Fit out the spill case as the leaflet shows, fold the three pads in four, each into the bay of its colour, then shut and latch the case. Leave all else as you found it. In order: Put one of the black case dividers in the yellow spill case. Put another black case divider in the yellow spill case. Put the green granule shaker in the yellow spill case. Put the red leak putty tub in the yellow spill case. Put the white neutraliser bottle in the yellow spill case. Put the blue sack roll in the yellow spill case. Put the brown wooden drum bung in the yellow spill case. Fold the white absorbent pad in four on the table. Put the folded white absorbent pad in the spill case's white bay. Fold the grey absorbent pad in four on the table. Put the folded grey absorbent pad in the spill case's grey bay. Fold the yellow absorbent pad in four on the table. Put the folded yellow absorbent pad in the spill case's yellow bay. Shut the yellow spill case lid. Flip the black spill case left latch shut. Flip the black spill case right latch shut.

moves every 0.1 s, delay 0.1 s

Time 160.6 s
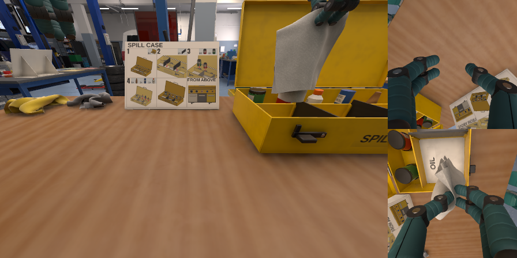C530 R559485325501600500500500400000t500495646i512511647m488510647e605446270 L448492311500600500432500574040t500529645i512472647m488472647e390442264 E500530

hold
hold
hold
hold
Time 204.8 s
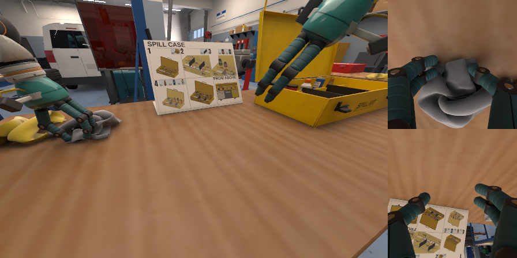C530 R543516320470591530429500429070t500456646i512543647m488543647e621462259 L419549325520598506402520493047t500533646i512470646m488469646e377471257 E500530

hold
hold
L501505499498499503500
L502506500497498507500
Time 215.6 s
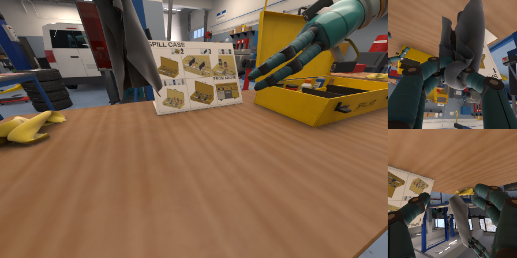C530 R533510322425563518474496404070t500456646i512543647m488543647e625477254 L463469326543578545423506563000t500508643i512492646m488494645e381444255 E500530

R496498500503493506500 L521471498509514492500
R495498500502494506500 L522471496509513493500
R495498500502494505500 L520474497508512494500
R496498501502494504500 L517476499507511494500
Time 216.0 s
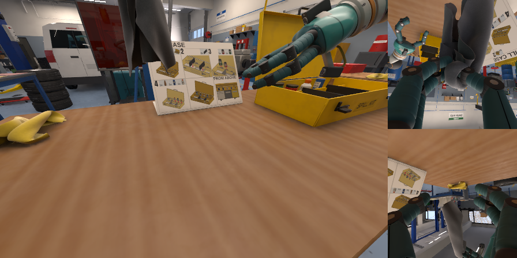C530 R531509321418555512484498401070t500456646i512543647m488543647e623482254 L473456325560567544438503578000t500508643i512492646m488494645e382444257 E500530

R497499501502496504500e497504503 L512482500505509495500
R497499501501497503500 L509487500504506496500
L505494499502503498500
L501498499
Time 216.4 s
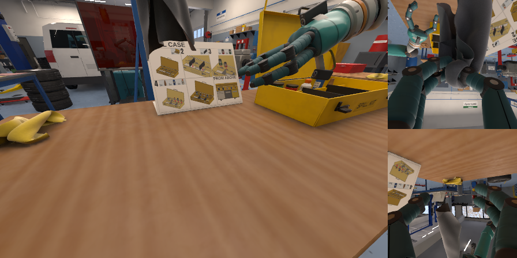C530 R529509322414550508491500400070t500456646i512543647m488543647e622484256 L479447325570558541449501586000t500508643i512492646m488494645e384445259 E500530

hold
hold
hold
hold
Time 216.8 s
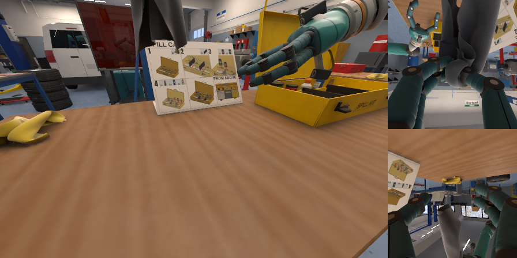C530 R529508322414550507491500400070t500456646i512543647m488543647e621485256 L479447325571558541450501587000t500508643i512492646m488494645e384445260 E500530

E504492
E515468
E528436
E539413
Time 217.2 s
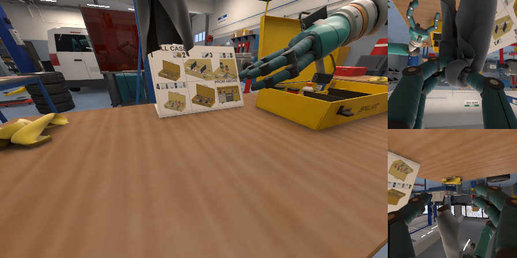C528 R531509321414550509489500401070t500456646i512543647m488543647e622485253 L481448325572558539452501587000t500508643i512492646m488494645e385446262 E501528

E540409
E532428
hold
hold
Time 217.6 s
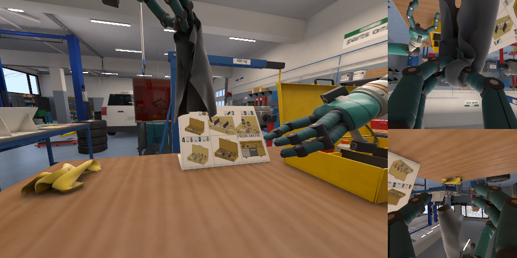C509 R544517315416550521475500403070t500456646i512543647m488543647e625493235 L495456326576558528465501594000t500508643i512492646m488494645e391454278 E509509

hold
hold
hold
hold
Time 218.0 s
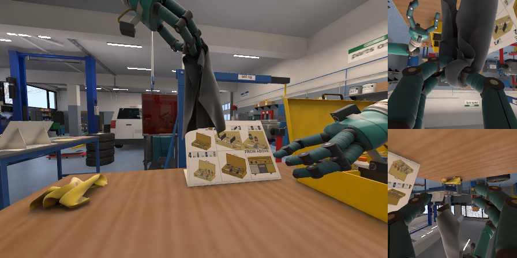C503 R548520314417550525471500404070t500456646i512543647m488543647e625496230 L500458327578558525469501595000t500508643i512492646m488494645e393456283 E512503

hold
hold
hold
hold
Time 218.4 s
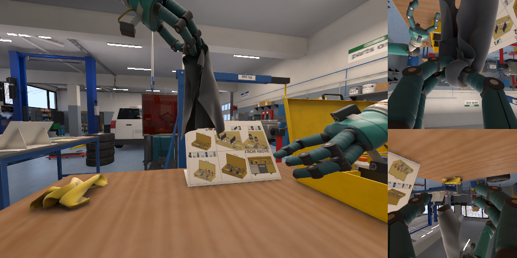C503 R548520314417550525471500404070t500456646i512543647m488543647e625496230 L500458327578558525469501595000t500508643i512492646m488494645e393457283 E512503

hold
hold
hold
R498499501502503501500t500508500i500495500m500495500 L502500501500498500500
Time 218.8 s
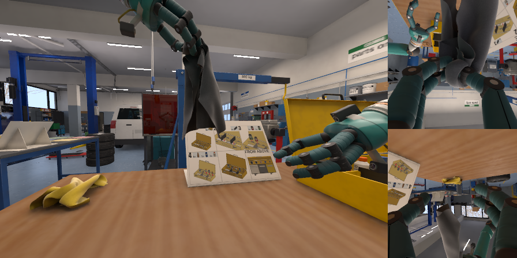C503 R548520314417550525471500404070t500456646i512543647m488543647e625496230 L500458327578558525469501595000t500508643i512492646m488494645e393457283 E512503

R496498502503505503500t500510500 L503500501499495499500
R494497502503508504500t500505500i500495500m500495500 L504500501498491499500
R492496503504510505500t500504500i500495500m500495500 L504500503498489499500
R491496503505511505500i500495500m500495500 L504500503498488498500
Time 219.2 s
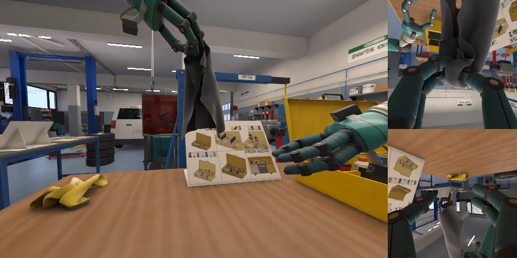C503 R546519315418545535462502408058t500463646i512538647m488538647e626496228 L501458328575558532460503591000t500508643i512492646m488494645e394455283 E512503

R492496503505511505500i500498500m500499500 L504500502497488498500
R493496503505510506500t500509498i500494499m500494499 L504499502497489498500
R493496504505510506500t500503500i500498500m500498500 L505500502498489499500
R492496504505511505500t500499500 L505501503498488499500
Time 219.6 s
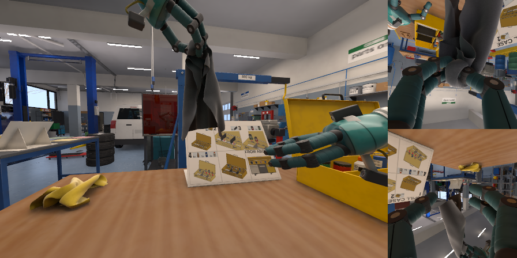C503 R542517317422535551447505415047t500469645i512533646m488533646e628497224 L503458329571557542444508583000t500508643i512492646m488494645e395452283 E512503

R492495503505511505500e504482499 L504500502498489498500
R494497502503508504500e503478502 L503500501498491499500
R496497501502505503500 L502500501498494499500
R492497499502503504500e499471508 L502500501499495499500
